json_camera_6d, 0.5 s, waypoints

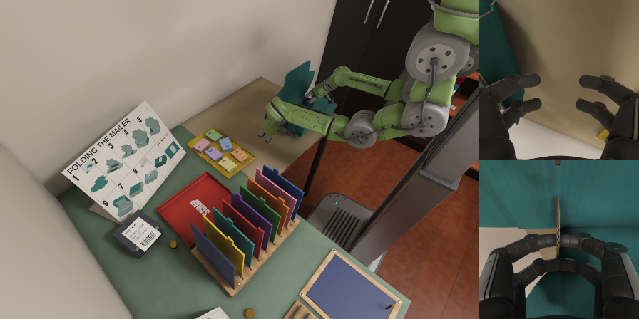R 375 -336 1406, -42 21 88, -70 54 -47, 0, tips 19 -8 130, 18 6 130, -18 6 129, -18 -5 129. L 150 -129 1208, 2 25 97, -66 73 -18, 45, tips 18 31 131, 18 -30 131, -18 -31 131, -18 31 131. Base. Camera 1680, 0 -65 -76
{"right": {"position": [0.375, -0.336, 1.406], "rotation": [0.576, 0.814, 0.079, -0.701, 0.541, -0.465], "gripper": 0.000, "thumb": [0.019, -0.008, 0.130], "index": [0.018, 0.006, 0.130], "middle": [-0.018, 0.006, 0.129], "ring": [-0.018, -0.005, 0.129]}, "left": {"position": [0.150, -0.129, 1.208], "rotation": [0.747, 0.641, -0.178, -0.665, 0.726, -0.175], "gripper": 0.045, "thumb": [0.018, 0.031, 0.131], "index": [0.018, -0.030, 0.131], "middle": [-0.018, -0.031, 0.131], "ring": [-0.018, 0.031, 0.131]}, "base": [0.000, 0.000, 0.000]}

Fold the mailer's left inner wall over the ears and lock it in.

{"right": {"position": [0.376, -0.332, 1.409], "rotation": [0.581, 0.811, 0.071, -0.699, 0.542, -0.467], "gripper": 0.000, "thumb": [0.019, 0.000, 0.126], "index": [0.020, -0.009, 0.119], "middle": [-0.018, -0.007, 0.122], "ring": [-0.018, 0.008, 0.121]}, "left": {"position": [0.213, -0.198, 1.225], "rotation": [0.731, 0.673, 0.111, -0.658, 0.739, -0.146], "gripper": 0.046, "thumb": [0.018, 0.032, 0.131], "index": [0.018, -0.031, 0.131], "middle": [-0.018, -0.031, 0.131], "ring": [-0.018, 0.031, 0.131]}, "base": [0.000, 0.000, 0.000]}
